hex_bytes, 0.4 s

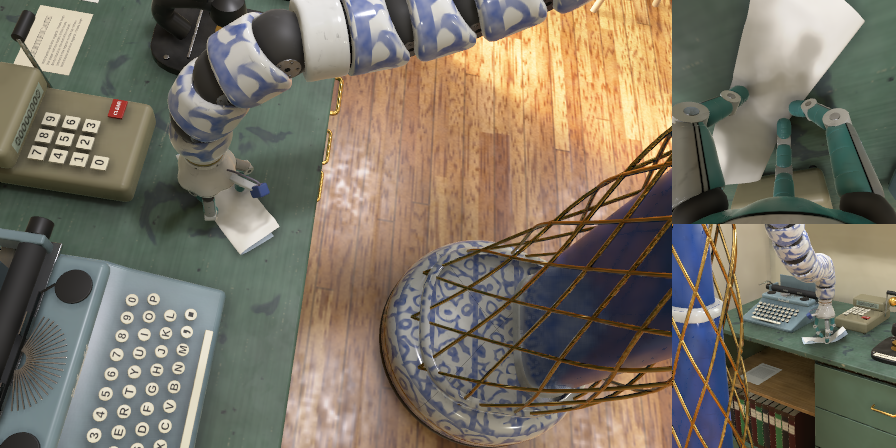R -100 869 435, 0 100 0, -82 0 -58, 39, tips 0 -52 146, 13 7 147, -13 7 146. Camera 1664, 11 90 42, 99 -12 0

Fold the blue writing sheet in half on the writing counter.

6CC76E8018057EFB93B8F800800800800800800800800800
